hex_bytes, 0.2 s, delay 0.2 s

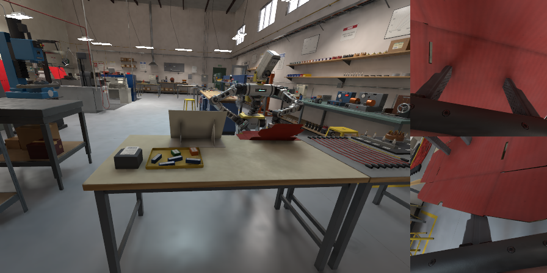R 476 489 1621, 70 53 -47, -71 46 -53, 0. L 633 470 1459, 0 100 0, -100 0 -9, 88. Base. Camera 485, 1 32 95, 100 -5 0

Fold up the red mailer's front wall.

90C7B38545AD774826FFF800800800800800800338800800800
